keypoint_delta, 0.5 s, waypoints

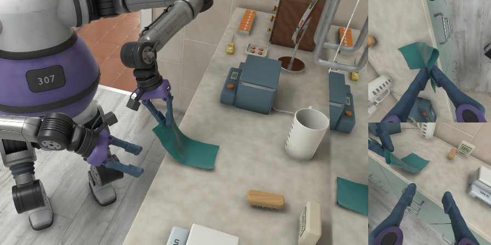R -80 667 594, 84 53 11, 13 0 -99, 60. L -8 650 734, 36 93 -11, -88 38 28, 2. Camera 1599, 4 66 75, 100 -7 0

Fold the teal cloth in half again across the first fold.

R500500500500500500500500500 L500500500504499499496502502
